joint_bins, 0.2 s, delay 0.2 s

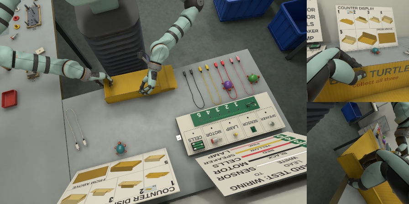R joints 75 55 -115 114 9 -14 46, 359 -113 18, 25 4 -97, 1 100 4, 25, tips 13 25 104, 18 63 105, 3 61 105. L joints 28 41 -50 106 19 -35 104, 477 61 82, 16 -72 -67, -99 -9 -14, 0, tips 15 -35 103, 18 -42 106, 4 -43 105. Torso joints 303. Base. Camera 816 71 853, -33 4 -94, 27 96 -6

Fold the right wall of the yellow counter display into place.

109 135 147 123 116 147 121 63 128 129 128 127 129 128 128 128 128 128 128 128 128 128 128 128 0 128 128 128 128 128 128 128 128 128 128 128 128 128
